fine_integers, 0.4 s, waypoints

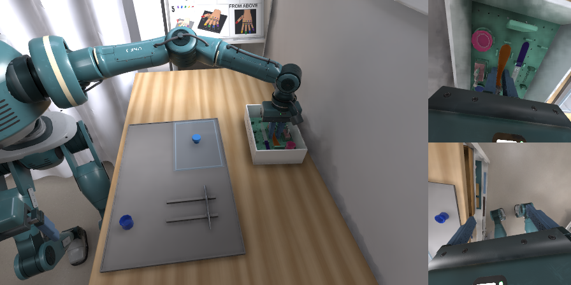R 413 54 92, 0 0 -100, 0 -100 0, 110. L 331 746 25, 0 0 -100, -45 -90 0, 13. Base. Camera 737 307 565, -62 33 -72, 46 89 1
41304,5379,9162,31416,-2,0,11000,33054,74612,2547,-30573,7178,0,1347,0,0,0

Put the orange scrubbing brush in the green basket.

41304,5377,9158,31416,-3,-2,11000,33033,74650,2403,-30570,7168,-16,2847,1,-12,1
